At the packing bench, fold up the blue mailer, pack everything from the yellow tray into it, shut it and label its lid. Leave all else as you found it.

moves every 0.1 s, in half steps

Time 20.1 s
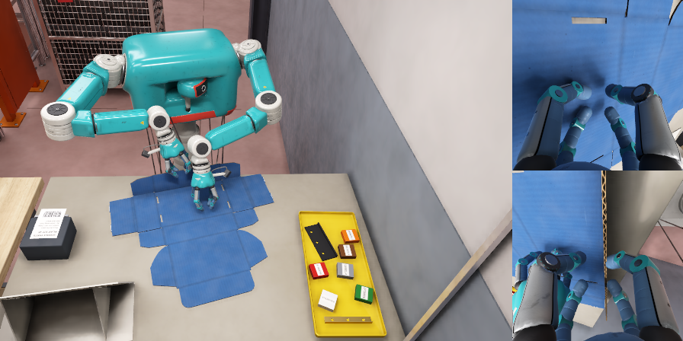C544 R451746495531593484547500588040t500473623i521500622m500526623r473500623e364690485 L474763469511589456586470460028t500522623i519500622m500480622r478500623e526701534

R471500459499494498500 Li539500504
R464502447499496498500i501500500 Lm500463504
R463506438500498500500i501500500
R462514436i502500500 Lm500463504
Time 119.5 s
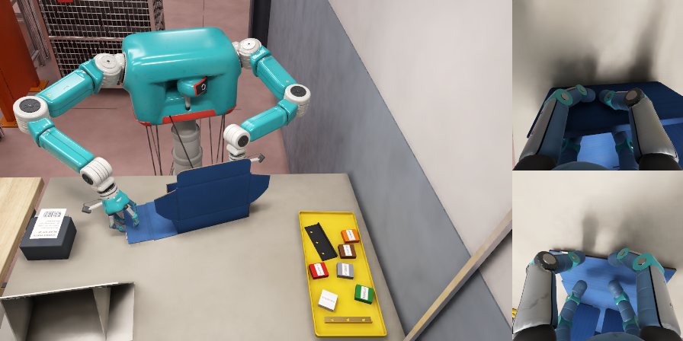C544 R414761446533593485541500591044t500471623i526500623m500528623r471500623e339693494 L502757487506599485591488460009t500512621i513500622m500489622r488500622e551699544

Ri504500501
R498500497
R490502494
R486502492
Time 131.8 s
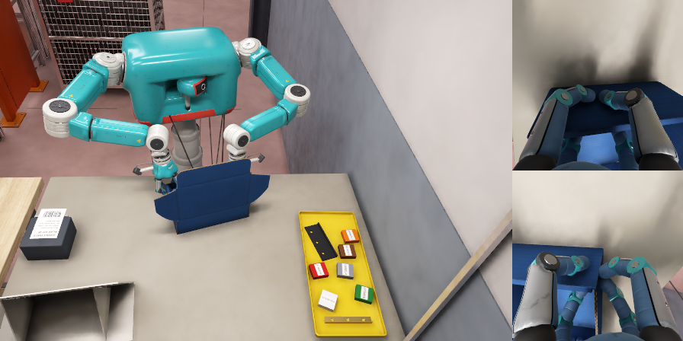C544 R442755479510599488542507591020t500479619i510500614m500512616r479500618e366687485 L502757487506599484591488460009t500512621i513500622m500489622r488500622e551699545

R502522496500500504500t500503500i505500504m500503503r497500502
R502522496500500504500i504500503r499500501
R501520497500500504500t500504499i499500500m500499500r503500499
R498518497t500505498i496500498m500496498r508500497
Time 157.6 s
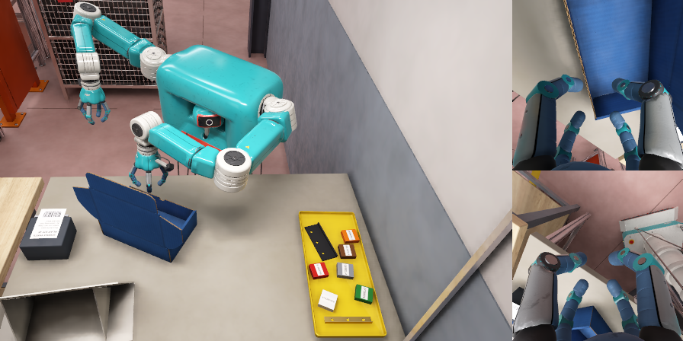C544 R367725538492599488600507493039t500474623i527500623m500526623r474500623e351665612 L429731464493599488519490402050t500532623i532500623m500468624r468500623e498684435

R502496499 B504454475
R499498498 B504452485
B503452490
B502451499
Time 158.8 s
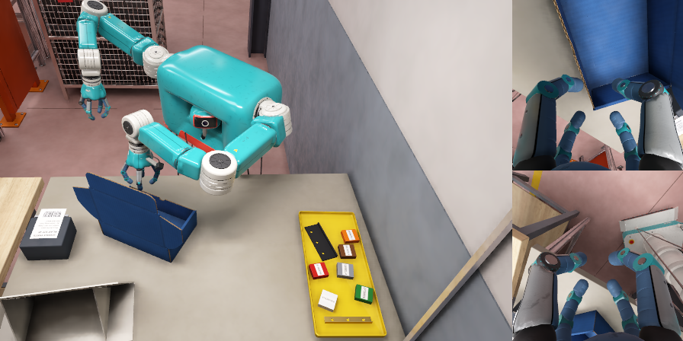C544 R366725543492599489599507487039t500474623i527500623m500526623r474500623e355665620 L424731466492599489513490401050t500532623i532500623m500468624r468500623e488684432

L524486497 B500500500
L549476489499498498500t500504500i504500500m500496499r496500500
L573484473500496496500t500513500i513500500m500488499r487500500
L586498454499496494500t500520500i520500500m500480500r480500500
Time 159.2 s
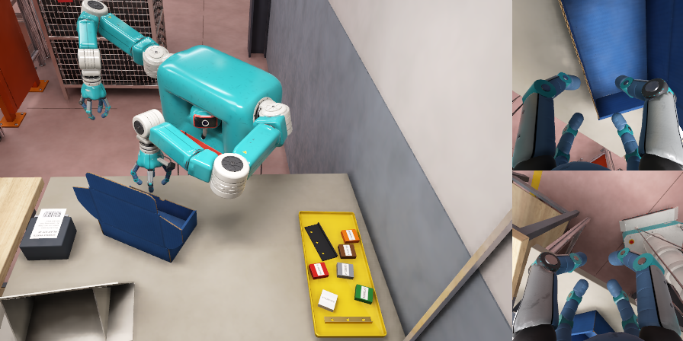C544 R366725544492599489599507487039t500474623i527500623m500526623r474500623e355665620 L435729461494599488515489402064t500540623i539500623m500462623r462500623e496683428

L593506445500496493500t500517500i518500500m500482500r482500500
L595506444501496495500
L594506447501496495500
L594506447499496494500
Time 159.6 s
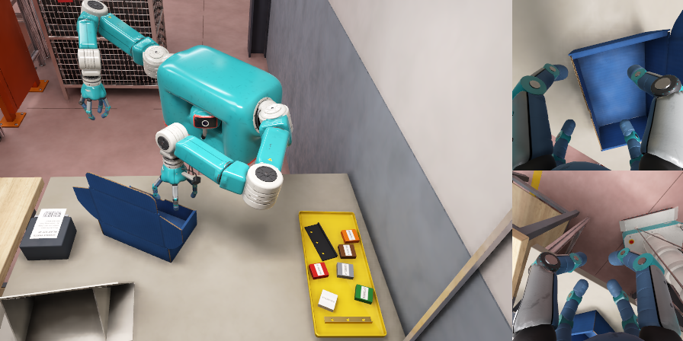C544 R366725543492599489599507487039t500474623i527500623m500526623r474500623e355665620 L456730449498599489518489402092t500553623i553500623m500447623r447500623e518684421

L594506447499494494500
L594506447500494493500
L594506447500496493500
L591508446499496494500
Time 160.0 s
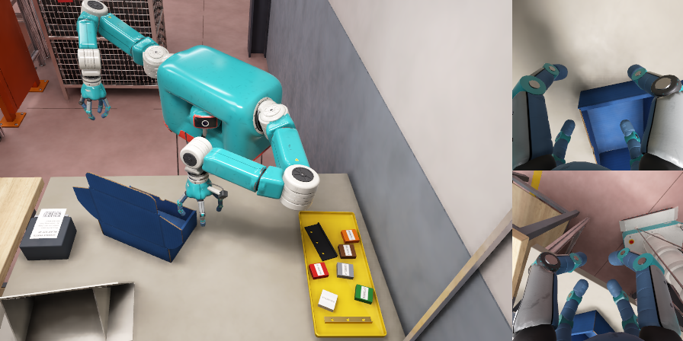C544 R366725543492599489599507487039t500474623i527500623m500526623r474500623e355665620 L477732437503599488521488403093t500553623i553500623m500447623r447500623e541683421

L591508446499496494500
L594506447500496496500
L594506447500496496500
L594506447500496493500
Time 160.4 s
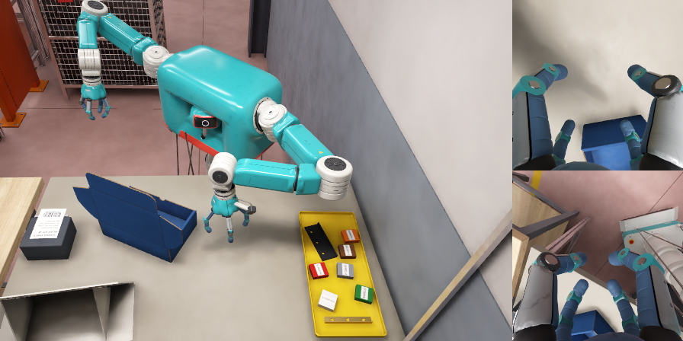C544 R366725543492599489599507487039t500474623i527500623m500526623r474500623e355665620 L498735424507599488523486404093t500553623i553500623m500447623r447500623e564680428

L591506446500494493500
L591506446500494496500
L591506446500496496500
L594506447499496494500
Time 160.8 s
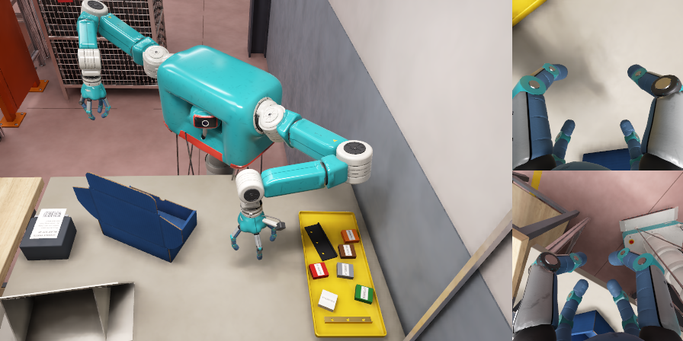C544 R366725543492599489599507487039t500474623i527500623m500526623r474500623e355665620 L518736412512599488526486404093t500553623i553500623m500447623r447500623e579674439

L591506446499496494500
L591506446499496494500
L593506445500494496500
L593506445498494497500
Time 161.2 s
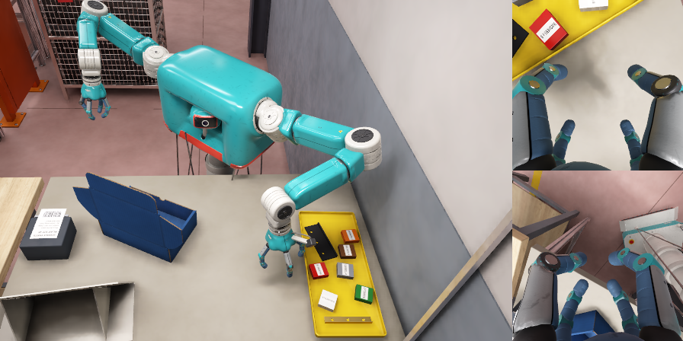C544 R366725543492599489599507487039t500474623i527500623m500526623r474500623e355665620 L539738400517598489529484406093t500553623i553500623m500447623r447500623e586669447

L593506445497496495500
L592506448499496494500
L592506448499496494500
L591508446499496494500
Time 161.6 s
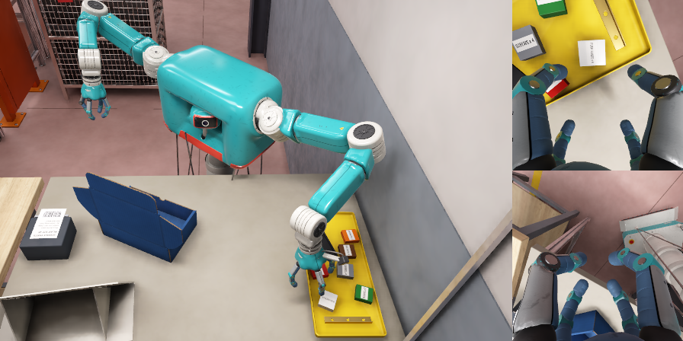C544 R366725543492599489599507487039t500474623i527500623m500526623r474500623e355665620 L559740388522597488531482407093t500553623i553500623m500447623r447500623e588667451

L590512447499496494500
L579518453500496496500
L557532466
L531542482499498498500
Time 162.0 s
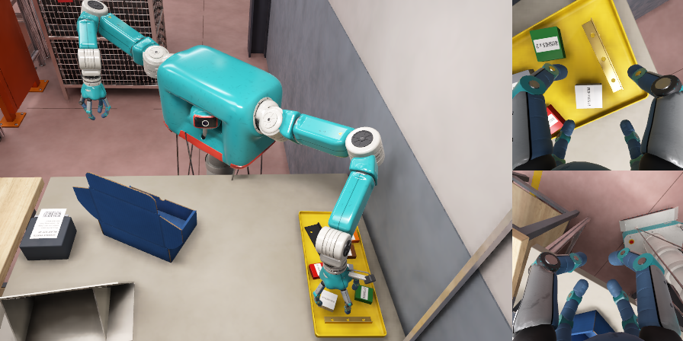C544 R366725543492599489599507487039t500474623i527500623m500526623r474500623e355665620 L574746379524596489532482407093t500553623i553500623m500447623r447500623e587670449

L512528493
hold
hold
hold
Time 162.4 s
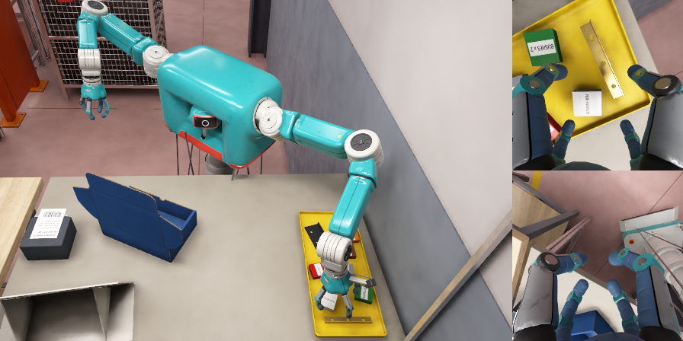C544 R366725544492599489599507487039t500474623i527500623m500526623r474500623e355665620 L575749378525596489533481407093t500553623i553500623m500447623r447500623e587672448

L511512510499498498500
L521528520499496498500
L518536519500496500500
L512536512
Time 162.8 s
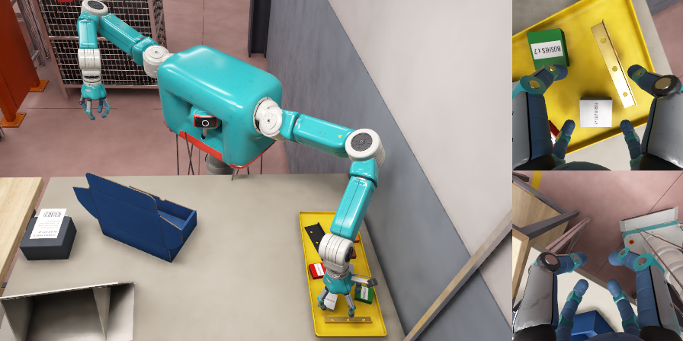C544 R366725544492599489599507487039t500474623i527500623m500526623r474500623e355665620 L579755382526596489535481408093t500553623i553500623m500447623r447500623e588672449

L503536505
L501532502
L500518500
hold
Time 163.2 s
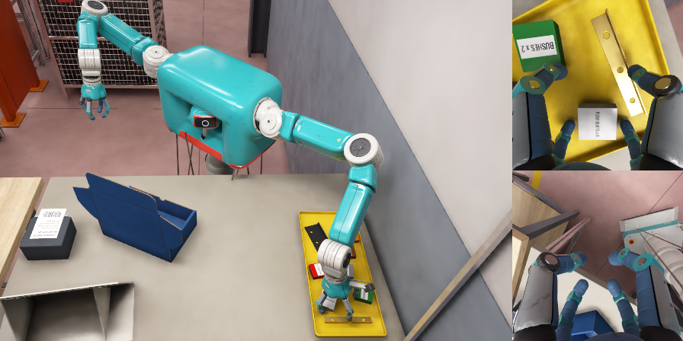C544 R366725543492599489599507487039t500474623i527500623m500526623r474500623e355665620 L579761382525596489535481408093t500553623i553500623m500447623r447500623e587674447

hold
Lt500495500i496500500m500504500r505500500
Lt500487500i488500500m500512500r513500500
Lm500512500
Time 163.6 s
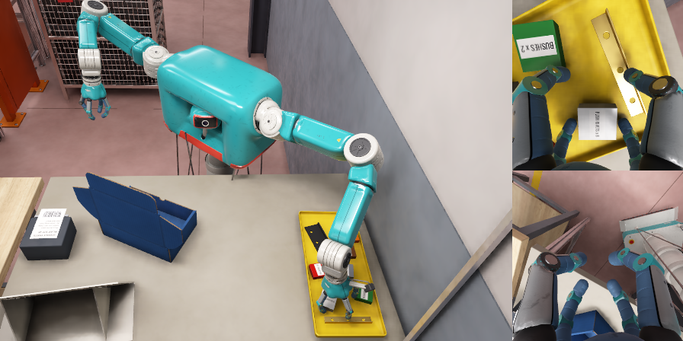C544 R366725543492599489599507487039t500474623i527500623m500526623r474500623e355665620 L579761382525596489535481408078t500545623i547500623m500453623r454500623e587674447

Li489500500m500511500r506500500
Lt500497500i495500500m500505500r505500500
Lt500500499m500503500r503500500
Lt500496499i494500499m500508499r509500499
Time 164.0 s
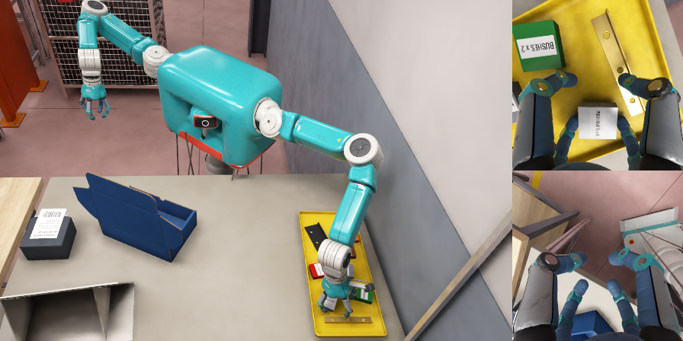C544 R366725543492599489599507487039t500474623i527500623m500526623r474500623e355665620 L579761382525596489535481408069t500540623i540500623m500458623r457500623e587674447

Lt500493499i489500498m500513498r514500498
Lt500492498i488500497m500515497r515500497
Lt500501501i503500501m500503500r503500500
Lt500504501m500503500r503500500
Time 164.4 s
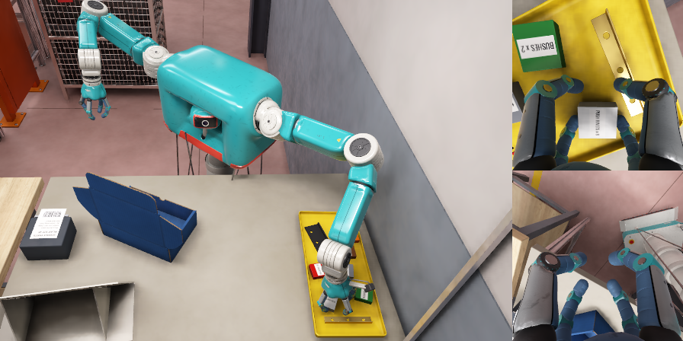C544 R366725543492599489599507487039t500474623i527500623m500526623r474500623e355665620 L579761382525596489535481408063t500535622i533500622m500458623r458500623e587674447

Lm500504500r504500500
Lm500505500r505500500
Lm500506500r506500500
Lm500507500r507500500
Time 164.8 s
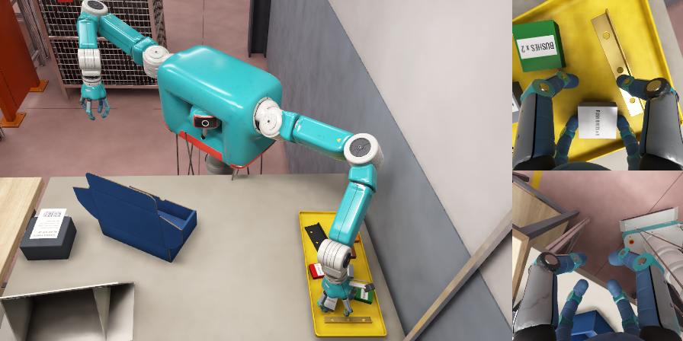C544 R366725543492599489599507487039t500474623i527500623m500526623r474500623e355665620 L579761382525596489535481408066t500538623i538500623m500458624r458500624e587674447

Lm500507499
L501492502m500508499r508500499
L501464502
L498434501m500509499r509500499
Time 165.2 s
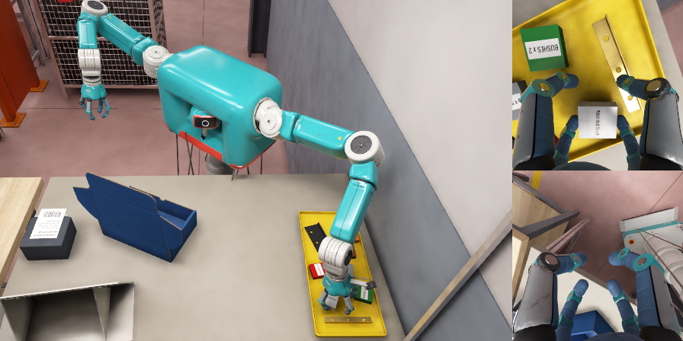C544 R366725543492599489599507487039t500474623i527500623m500526623r474500623e355665620 L579756382526596489535481408066t500538623i538500623m500458624r458500624e588673448

L492412507m500509498
L480406514m500510498r510500498
L453424526m500510498
L426450539m500511498r511500498
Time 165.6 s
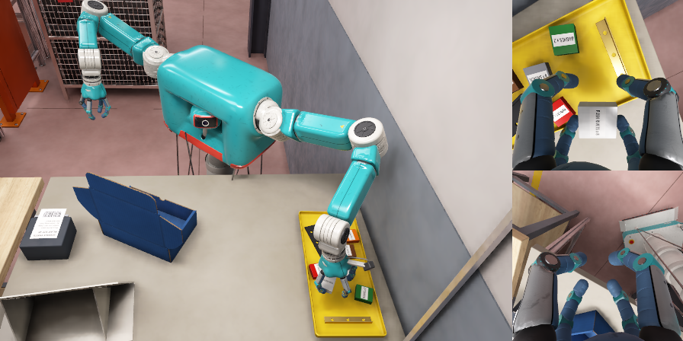C544 R366725544492599489599507487039t500474623i527500623m500526623r474500623e355665620 L571739386525596489535480408066t500538623i538500623m500459623r459500623e589666453

L412472547
L409486551r511500498
L407492551m500512498r512500498
L407492551
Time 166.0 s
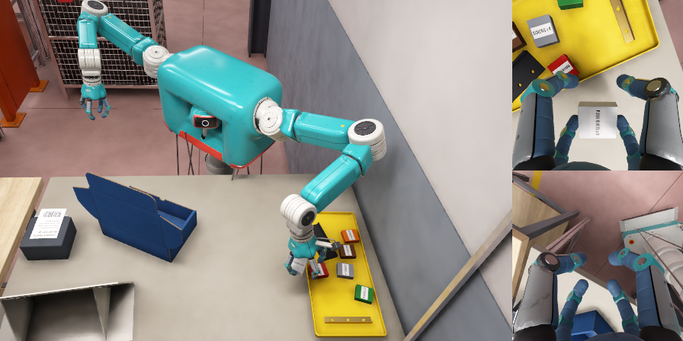C544 R366725543492599489599507487039t500474623i527500623m500526623r474500623e355665620 L550736397525596489535480408065t500538623i538500623m500459623r459500623e588666452

L407490551m500513498r513500498
L408490549e473520462
L407492548r514500497e466526455
L403490548500502500500m500514497e455530448
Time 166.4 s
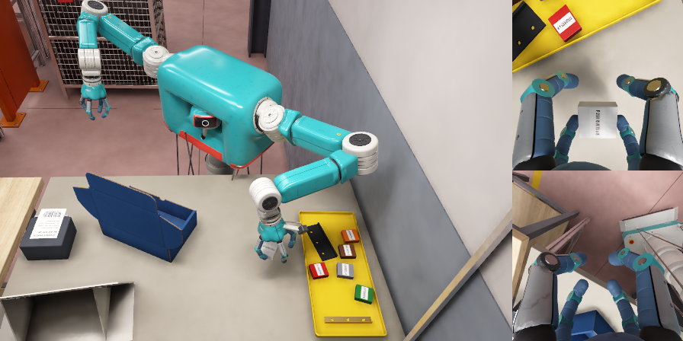C544 R366725543492599489599507487039t500474623i527500623m500526623r474500623e355665620 L530734408525596489535480408065t500538623i538500623m500459623r459500623e583671444

L404494550e447530445
L404492545m500515497r515500497
L403494544
L403494541502500499500m500515497
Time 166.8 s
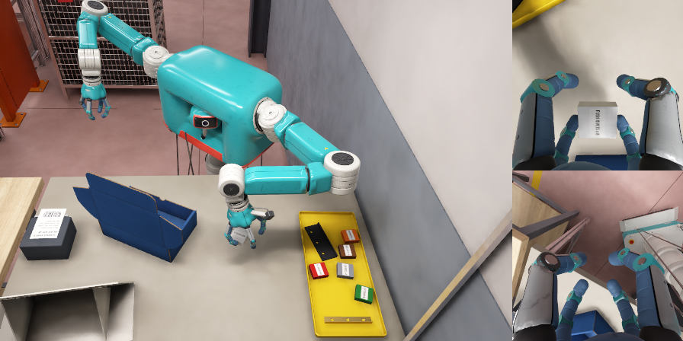C544 R366725543492599489599507487039t500474623i527500623m500526623r474500623e355665620 L508734418525596489534480408065t500538623i538500623m500459623r459500623e569678432

L401496540m500516497r516500497e406520451
L401496537500500500500e399496462
L399496537m500517497e392482471
L400496536r517500497e393482480
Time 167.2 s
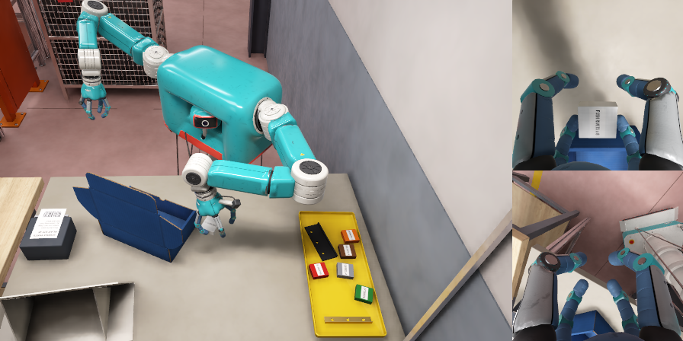C544 R366725543491599489599507487039t500474623i527500623m500526623r474500623e355665620 L486733426526596489534480408065t500538623i538500623m500459623r459500623e547679423

L399498534e391484488
L401498533m500518496e394480498
L401496533r518500496e394488505
L400496536
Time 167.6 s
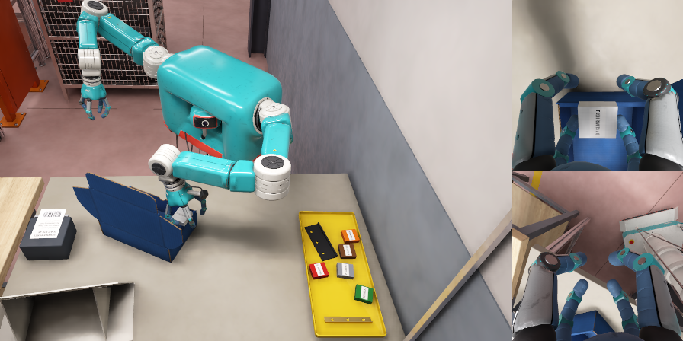C544 R366725543492599489599507487039t500474623i527500623m500526623r474500623e355665620 L463733433526596490534481408065t500538623i538500623m500460623r459500623e523675422

L400500536e397494519
L407508532498502501500m500519496r519500496e404486526
L427534522
L449560512
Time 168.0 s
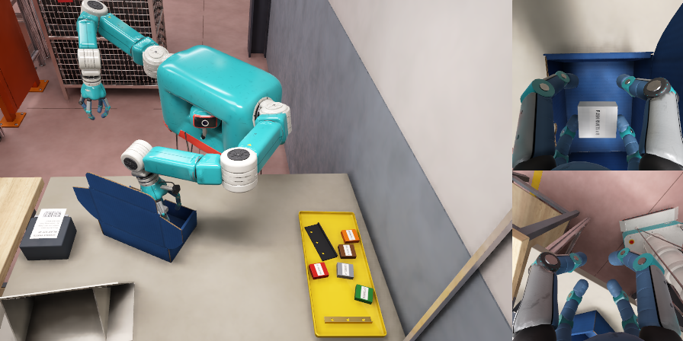C544 R366725544492599489599507487039t500474623i527500623m500526623r474500623e355665620 L445739439526596489534480408065t500538623i538500623m500460623r460500623e502675426

L475576501m500520496
L491576496r520500496
L500568496
L500558496m500520495
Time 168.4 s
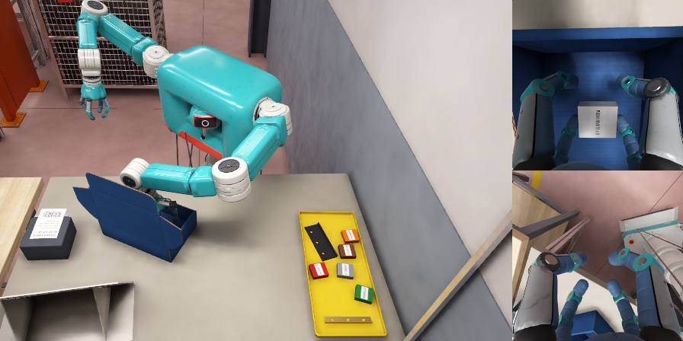C544 R366725543492599489599507487039t500474623i527500623m500526623r474500623e355665620 L443755438526596489533480408065t500538623i538500623m500460623r460500623e498685427

L501544497m500521495r521500495
L500530500t500506501i506500500m500516497r516500497
L501514502t500513501i512500500m500508499r508500499
Lt500511500m500506499r506500499
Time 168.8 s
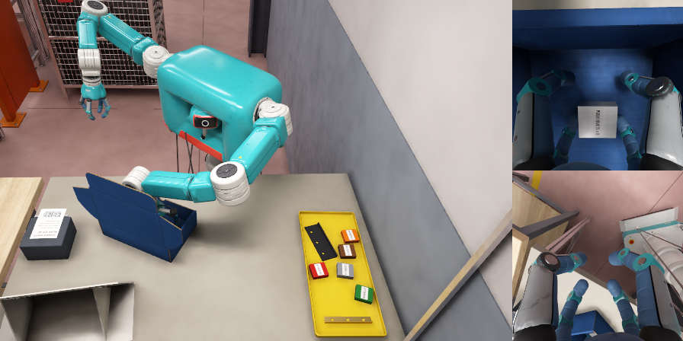C544 R366725543492599489599507487039t500474623i527500623m500526623r474500623e355665620 L443761438525596489533480408074t500547624i545500624m500459623r459500623e497689427

Lm500504499r504500499
Lm500503499r503500499
Lm500502499r502500499
Lm500500499r500500499
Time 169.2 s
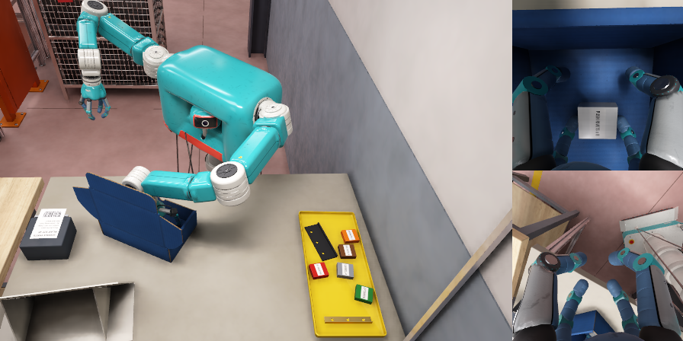C544 R366725543492599489599507487039t500474623i527500623m500526623r474500623e355665620 L443761438525596489533481408079t500550623i550500623m500458623r458500623e497689427

Lm500499500r499500500
Lm500498500r498500500
Lm500497501r497500501
Lm500496501r496500501
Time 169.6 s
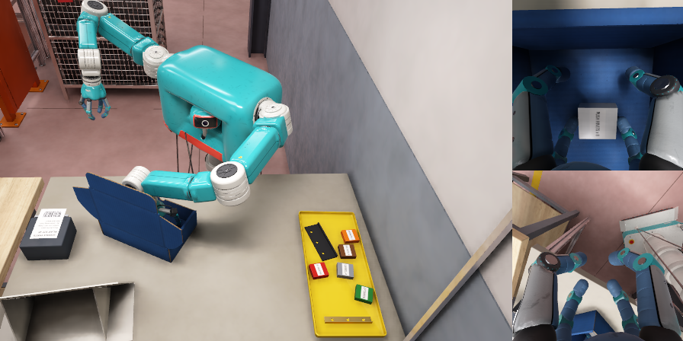C544 R366725543492599489599507487039t500474623i527500623m500526623r474500623e355665620 L443761438525596489533481408082t500550623i550500623m500455623r455500623e497689427

Lm500495500r495500500
Lm500496500r496500500
Lm500497500
Lm500498500r498500500
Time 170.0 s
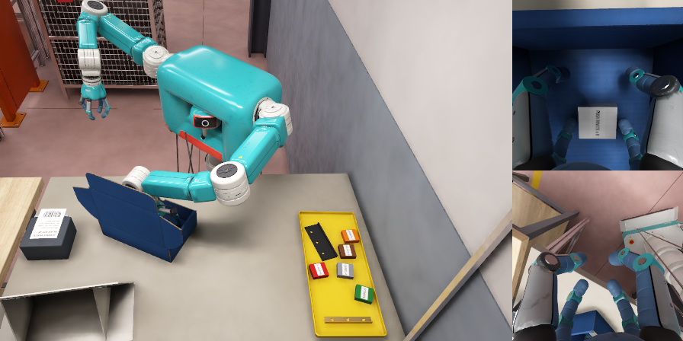C544 R366725543492599489599507487039t500474623i527500623m500526623r474500623e355665620 L443761438525596489533481408086t500550623i550500623m500450623r451500623e497689427

hold
hold
L502468503
L503436505
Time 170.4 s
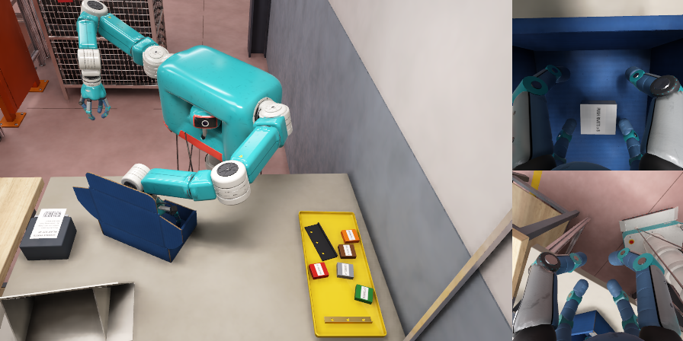C544 R366725543492599489599507487039t500474623i527500623m500526623r474500623e355665620 L443757438525596489533481408087t500550623i550500623m500450623r450500623e497688427

L506410506
L511402507500498500500
L536410502500494500500
L564432495500492500500
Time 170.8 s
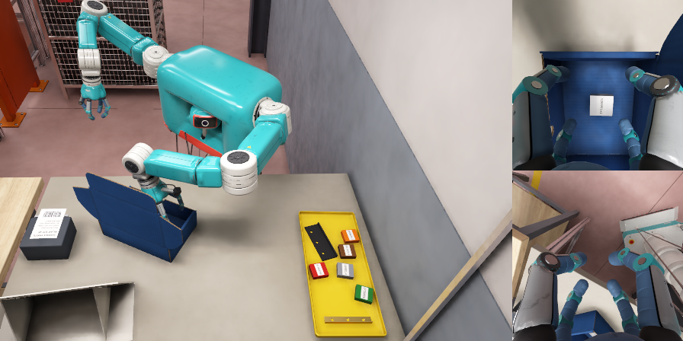C544 R366725543492599489599507487039t500474623i527500623m500526623r474500623e355665620 L448738439525596489536480409087t500550623i550500623m500450623r450500623e502677426

L586460484502488499500
L597484480502486499500
L602498479500486500500
L602500479500486500500
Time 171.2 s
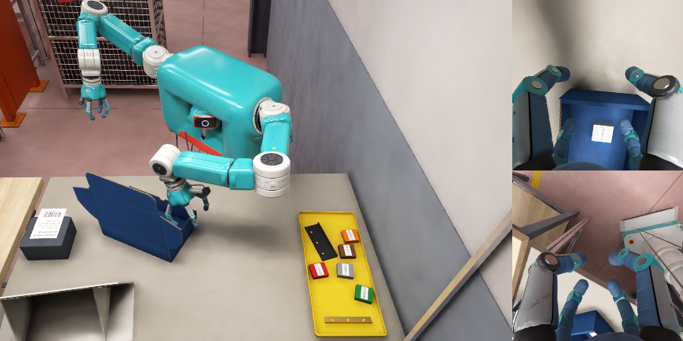C544 R366725543492599489599507487039t500474623i527500623m500526623r474500623e355665620 L469735434526596492545481413087t500550623i550500623m500450623r450500623e523673422

L603498478499486498500
L603498478501486497500
L601498478502486499500
L599500479500486500500
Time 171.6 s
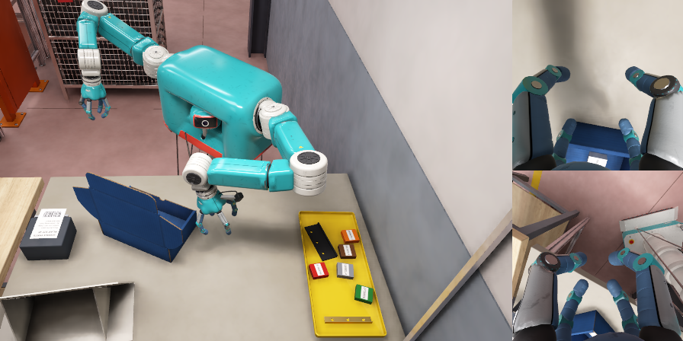C544 R366725543492599489599507487039t500474623i527500623m500526623r474500623e355665620 L492735429527596495554481418087t500550623i550500623m500450623r450500623e546672424

L600500480500486500500
L602502479500486500500
L602502479500486500500
L602504479502486499500
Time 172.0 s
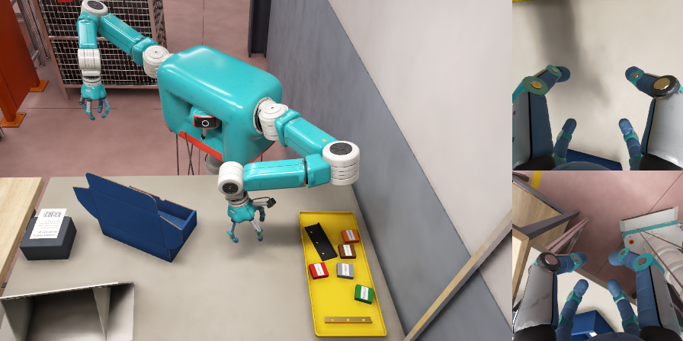C544 R366725543492599489599507487039t500474623i527500623m500526623r474500623e355665620 L514736424527596498563481425087t500550623i550500623m500450623r450500623e568670433

L602506479502486499500
L601506478500486500500
L601506478500486500500
L602508479500486500500
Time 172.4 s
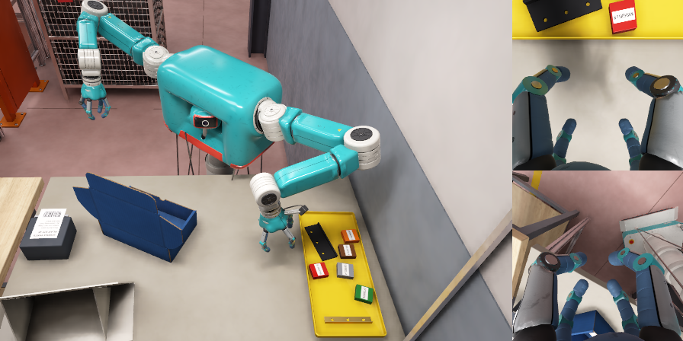C544 R366725543492599489599507487039t500474623i527500623m500526623r474500623e355665620 L537738420527596502571481432087t500550623i550500623m500450623r450500623e584668446

L601508478499486498500
L599508479499486498500
L599510479500486500500
L599510479498486501500e526496545
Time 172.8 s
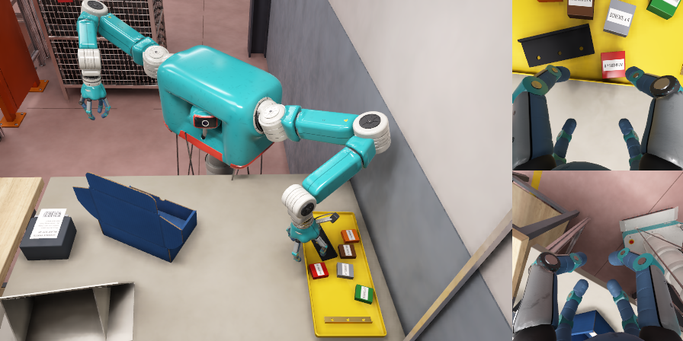C544 R366725543492599489599507487039t500474623i527500623m500526623r474500623e355665620 L559740415527596504577481440087t500550623i550500623m500450623r450500623e593664459

L597514480498486501500
L587522481500488500500
L560536488500492500500
L528542493499496498500
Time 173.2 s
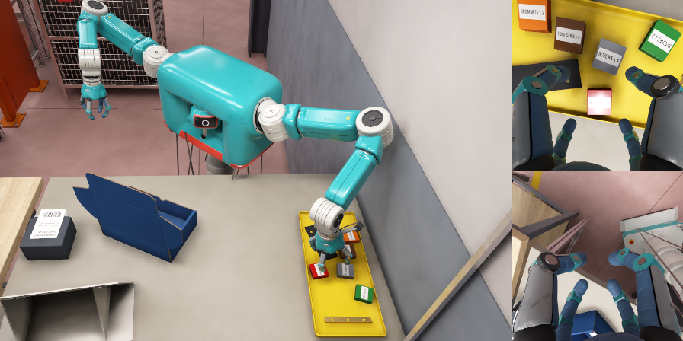C544 R366725543492599489599507487039t500474623i527500623m500526623r474500623e355665620 L575747411526596506582481446087t500550623i550500623m500450623r450500623e596664464

L510528497
hold
hold
hold
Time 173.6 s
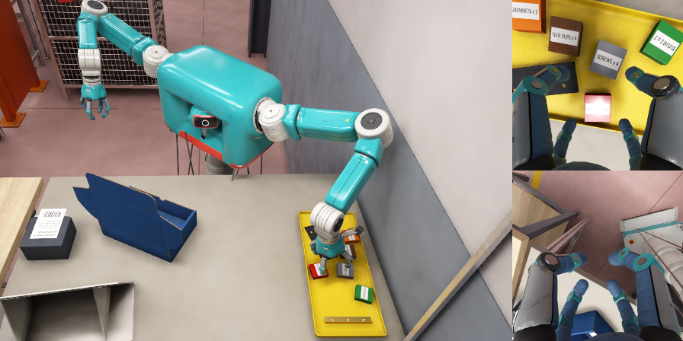C544 R366725544492599489599507487039t500474623i527500623m500526623r474500623e355665620 L575749411527596506582480446087t500550623i550500623m500450623r450500623e595664462

L500498500
hold
L500500500
hold
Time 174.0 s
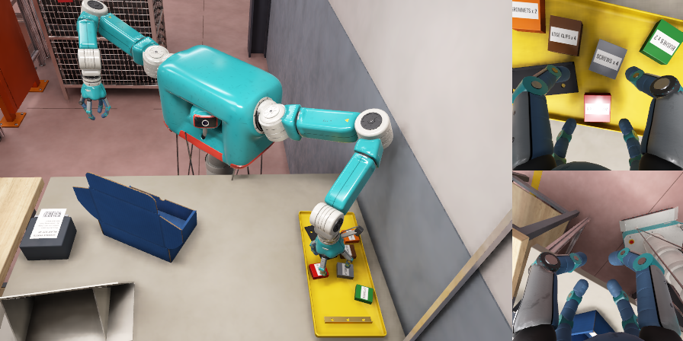C544 R366725543492599489599507487039t500474623i527500623m500526623r474500623e355665620 L575749411527596506582480446087t500550623i550500623m500450623r450500623e595665462

L500498500
hold
hold
L503516501
L505532501500502500500
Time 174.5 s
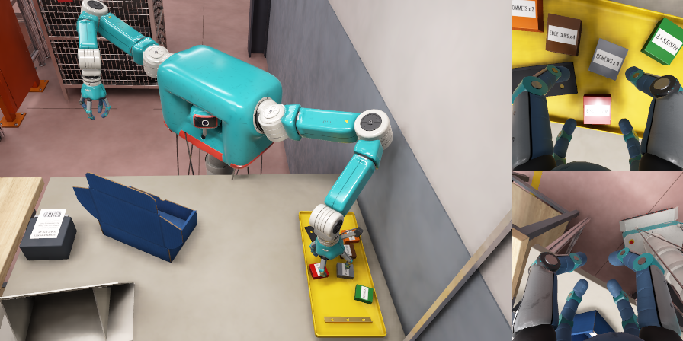C544 R366725544492599489599507487039t500474623i527500623m500526623r474500623e355665620 L575752411527596506582480446087t500550623i550500623m500450623r450500623e595665462

L505536501
L504534502
L500532500
L500528500
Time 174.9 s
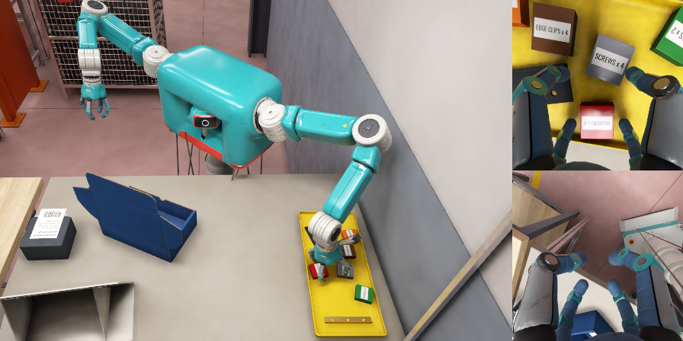C544 R366725543492599489599507487039t500474623i527500623m500526623r474500623e355665620 L576760411527596506581480445087t500550623i550500623m500450623r450500623e593666458

L501516502
hold
L501500502
Lt500496500i496500500m500504500r504500500
L501500502500500500500t500488500i489500500m500512500r512500500
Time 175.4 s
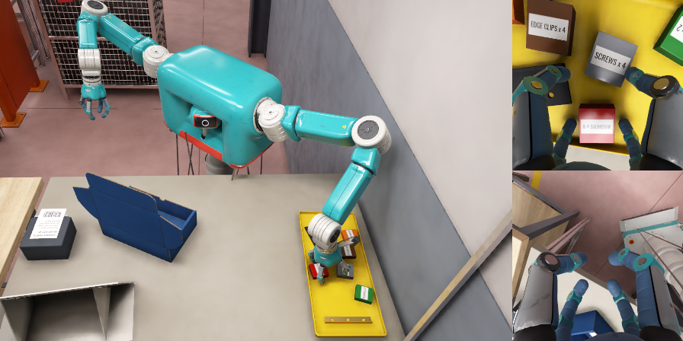C544 R366725543492599489599507487039t500474623i527500623m500526623r474500623e355665620 L576761411527596506581481445083t500548623i548500623m500451623r451500623e593667457

Li489500500
Lt500493500i493500500m500508500r508500500
Lt500496499i493500499m500507499r507500499
Lt500494499i490500498m500511498r511500498
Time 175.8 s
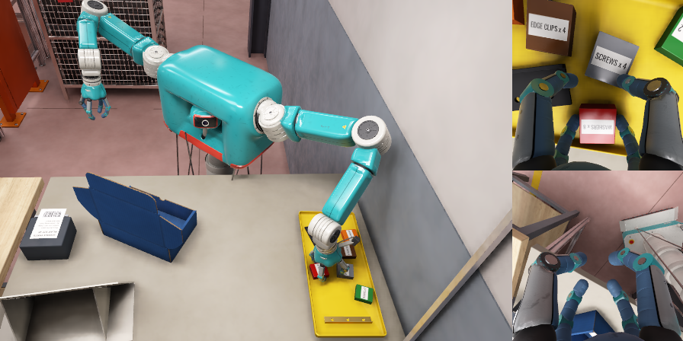C544 R366725543492599489599507487039t500474623i527500623m500526623r474500623e355665620 L576761411527596506581480445064t500538623i538500623m500460623r460500623e593667457

Lt500492498i487500497m500514497r514500497
hold
Lt500497499
Lt500504501i507500502m500503500r503500500
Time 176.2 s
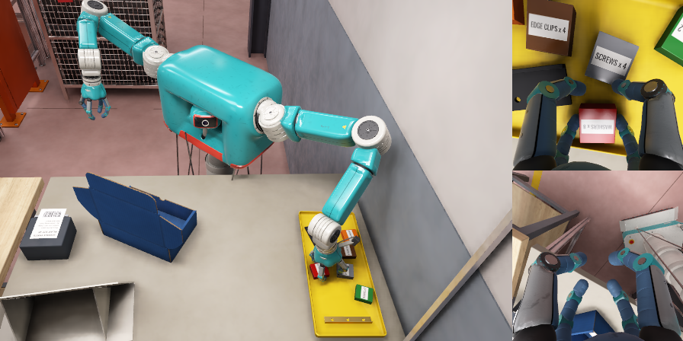C544 R366725543492599489599507487039t500474623i527500623m500526623r474500623e355665620 L576761411527596506581480445056t500531621i527500621m500461623r462500623e593667457

Lt500505502
Li508500502m500505500r504500500
Lr506500500
L500492500m500507500
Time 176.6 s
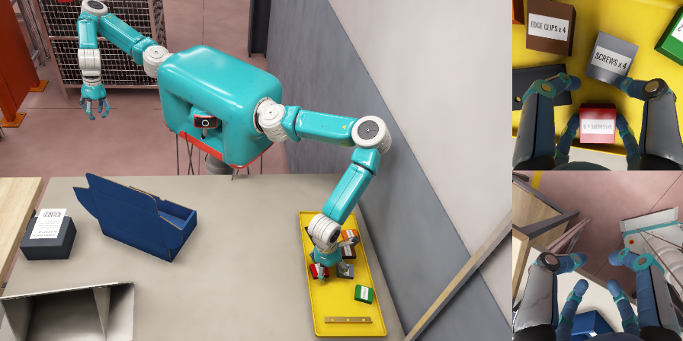C544 R366725543492599489599507487039t500474623i527500623m500526623r474500623e355665620 L576761411527596506581480445062t500536623i535500623m500461623r461500624e593667457

L500466500r507500500
L498436501m500508499r508500499
L493414504500502500500m500508499
L481406507m500509499r509500499e515492533
